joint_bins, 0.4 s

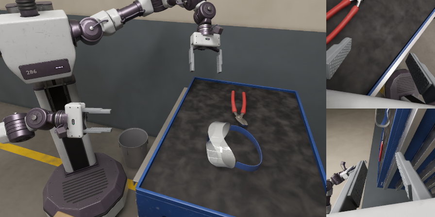R joints 33 17 -52 115 -18 -23 -69, 495 165 154, 45 89 -2, 34 -19 -92, 52. L joints 26 109 -23 90 -55 35 -94, 440 574 236, 57 -27 -78, -27 -95 13, 104. Torso joints 691. Camera 1082 78 584, -75 36 -56, 44 90 -1

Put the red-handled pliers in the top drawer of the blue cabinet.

96 87 120 101 179 112 98 128 27 126 180 64 169 169 90 255 128
